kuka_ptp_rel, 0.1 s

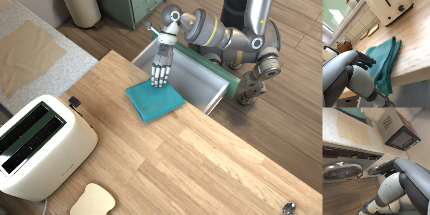R joints 107 23 -92 110 -119 87 -91, 550 23 1115, 1 0 -100, 100 0 1, 81, tips 13 -10 103, 18 89 104, 3 89 105, -11 90 102, -24 88 86. L joints 9 33 7 117 -13 -98 62, 472 469 935, 9 22 -97, -36 -90 -24, 81, tips 13 10 103, 18 -89 104, 3 -89 105, -11 -89 102, -23 -87 86. Torso joints 265. Camera 481 965 1696, -1 -43 -90, -99 9 -4

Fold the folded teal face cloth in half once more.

L: PTP_REL {A1 -0.16, A2 -0.15, A3 0.17, A4 -0.39, A5 0.25, A6 0.43, A7 0.08}
